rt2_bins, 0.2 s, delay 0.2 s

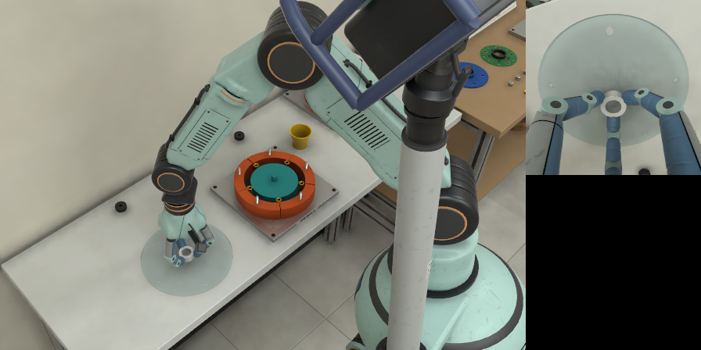R 396 216 871, 0 0 -100, 80 60 0, 26, tips 0 -21 146, 19 10 146, -18 10 145. Base. Camera -211 755 1932, 42 -55 -72, -79 -61 1

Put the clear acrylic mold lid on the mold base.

0 127 125 138 128 128 128 236 128 128 128 128 128 128 128 128 128 128 128 128
